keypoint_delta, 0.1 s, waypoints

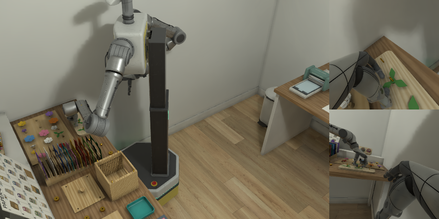R -313 1291 1864, -34 78 -52, -88 -47 -12, 104, tips 9 -10 133, 25 112 135, 6 113 135, -11 113 131. L -585 1336 1569, 6 100 4, 48 1 -88, 14, tips 16 -29 122, 18 -72 124, 7 -46 80, -11 -43 72. Base. Camera 1349, 0 62 79, 100 0 0

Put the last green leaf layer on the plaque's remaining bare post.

R500501501499499498500497497t500500500i500500500m500500500r500500500 L499483498500501500495501497t500500500i500500500m500500500r500500500 B500500500
